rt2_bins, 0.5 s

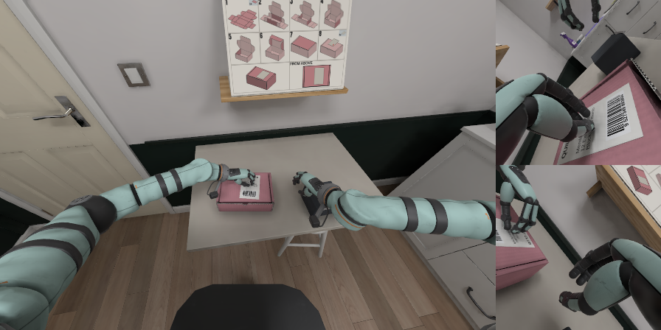R 449 -173 924, 38 13 -91, 84 35 40, 20, tips 13 23 104, 17 56 105, 3 56 105. L 516 -7 849, 11 -41 -91, -24 88 -42, 4, tips 14 -32 104, 18 -48 105, 3 -49 106. Base. Head 0 42. Camera 129 -2 1392, 67 0 -74, 0 -100 0

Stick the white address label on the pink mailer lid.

0 132 109 132 127 138 137 191 128 128 128 128 128 128 128 128 128 128 128 130 128 128 128 227 127 129 128 128 128 128 128 128 128 128 128 128 128 128
